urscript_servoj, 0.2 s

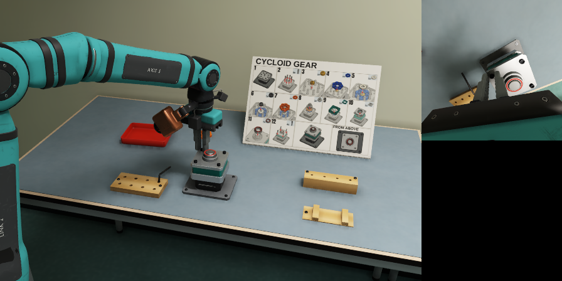R joints 35 5 105 0 69 168, 579 -362 109, 0 0 -100, -39 -92 0, 14. Camera -499 -557 749, 86 14 -49, 15 -99 -1
servoj([0.6105, 0.0931, 1.8374, 0.0034, 1.2116, 2.9286])
rq_move(222)

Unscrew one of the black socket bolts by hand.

servoj([0.6090, 0.0907, 1.8392, 0.0001, 1.2055, 2.9313])
rq_move(255)
